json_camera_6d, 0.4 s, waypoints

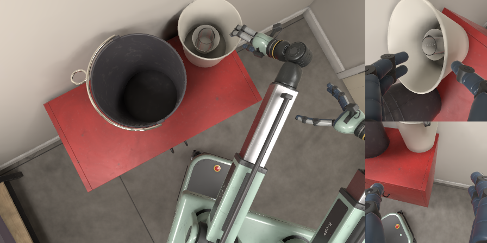R 447 -61 826, -53 -52 67, 73 -68 5, 126, tips 0 -75 146, 12 74 147, -12 74 147. L 210 -302 899, -53 -44 72, 61 39 69, 65, tips 0 47 146, 12 -34 146, -12 -37 147. Camera 2025, 2 -5 -100
{"right": {"position": [0.447, -0.061, 0.826], "rotation": [-0.434, -0.517, -0.738, 0.732, -0.680, 0.046], "gripper": 0.126, "thumb": [0.000, -0.075, 0.146], "index": [0.012, 0.074, 0.147], "middle": [-0.012, 0.074, 0.147]}, "left": {"position": [0.210, -0.302, 0.899], "rotation": [0.586, -0.808, -0.064, 0.613, 0.390, 0.687], "gripper": 0.065, "thumb": [0.000, 0.047, 0.146], "index": [0.012, -0.034, 0.146], "middle": [-0.012, -0.037, 0.147]}}

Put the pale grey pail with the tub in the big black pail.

{"right": {"position": [0.447, -0.061, 0.826], "rotation": [-0.433, -0.518, -0.738, 0.732, -0.680, 0.047], "gripper": 0.126, "thumb": [0.000, -0.075, 0.146], "index": [0.012, 0.074, 0.147], "middle": [-0.012, 0.074, 0.147]}, "left": {"position": [0.214, -0.300, 0.907], "rotation": [0.588, -0.807, -0.053, 0.600, 0.391, 0.698], "gripper": 0.039, "thumb": [0.000, 0.029, 0.146], "index": [0.012, -0.026, 0.146], "middle": [-0.012, -0.025, 0.147]}}
